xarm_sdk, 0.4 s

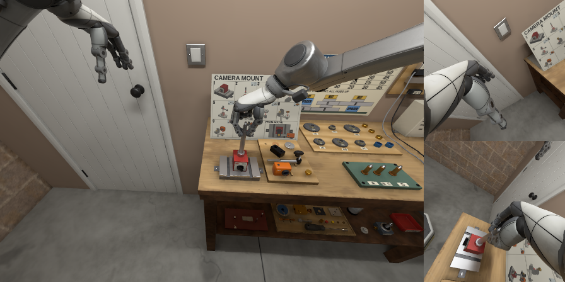R 556 -80 180, -1 -1 -100, 20 98 -1, 6, tips 17 39 134, 25 63 135, 6 60 134, -11 46 60. L 586 291 354, 0 0 -100, -100 0 0, 104, tips 9 10 133, 25 -112 135, 7 -113 135, -11 -113 131. Base. Camera 141 4 485, 77 4 -64, 5 -100 0
right.set_servo_cartesian([556.3, -80.1, 180.3, -179.3, -0.2, 168.7])
right.set_gripper_position(50)
right.move_thumb(16.7, 39.2, 133.9)
right.move_index(25.3, 63.0, 134.8)
right.move_middle(6.5, 60.1, 133.7)
right.move_ring(-10.8, 46.3, 60.0)
left.set_servo_cartesian([585.5, 290.8, 354.1, 179.9, 0.0, -90.0])
left.set_gripper_position(850)
left.move_thumb(8.8, 9.9, 133.1)
left.move_index(24.9, -112.5, 134.8)
left.move_middle(6.5, -112.6, 135.3)
left.move_ring(-11.4, -113.2, 131.3)
base.move(0.0, 0.0, 0.0)

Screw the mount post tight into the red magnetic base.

right.set_servo_cartesian([555.4, -77.2, 180.5, -179.8, 0.0, 136.2])
right.set_gripper_position(66)
right.move_thumb(16.7, 38.0, 134.0)
right.move_index(25.4, 63.9, 134.7)
right.move_middle(6.3, 61.0, 133.7)
left.set_servo_cartesian([585.7, 292.5, 353.6, 179.9, -0.1, -90.0])
